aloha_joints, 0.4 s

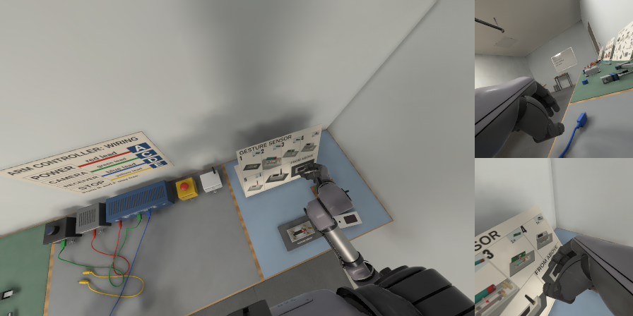R joints -31 22 135 -13 -69 106, 358 -371 1004, 55 29 -78, 30 -94 -14, 28, tips 15 26 124, 22 69 125, 5 68 125, -11 40 66, -27 38 59. L joints -51 32 85 -36 -82 161, -1 659 853, -1 61 -79, 41 -72 -56, 21, tips 15 -29 125, 22 -65 125, 5 -64 125, -11 -40 66, -27 -38 59. Torso joints 565. Base. Head -18 65. Camera 218 -19 1656, 40 -13 -91, -31 -95 0
[-0.892, 0.555, 1.476, -0.626, -1.426, 2.804, 0.22, 0.015, -0.029, 0.125, 0.022, -0.065, 0.125, 0.005, -0.064, 0.125, -0.011, -0.040, 0.066, -0.027, -0.038, 0.059, -0.547, 0.388, 2.355, -0.219, -1.203, 1.858, 0.29, 0.015, 0.026, 0.124, 0.022, 0.069, 0.125, 0.005, 0.068, 0.125, -0.011, 0.040, 0.066, -0.027, 0.038, 0.059, 0.565, 0.000, 0.000, 0.000, -0.314, 1.135]

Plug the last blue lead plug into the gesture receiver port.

[-0.844, 0.608, 1.514, -0.415, -1.513, 2.760, 0.21, 0.015, -0.028, 0.125, 0.022, -0.065, 0.125, 0.005, -0.064, 0.125, -0.011, -0.040, 0.066, -0.027, -0.038, 0.059, -0.546, 0.387, 2.355, -0.219, -1.203, 1.857, 0.30, 0.014, 0.025, 0.124, 0.022, 0.069, 0.125, 0.005, 0.068, 0.125, -0.012, 0.040, 0.065, -0.027, 0.038, 0.059, 0.565, 0.000, 0.000, 0.000, -0.314, 1.135]
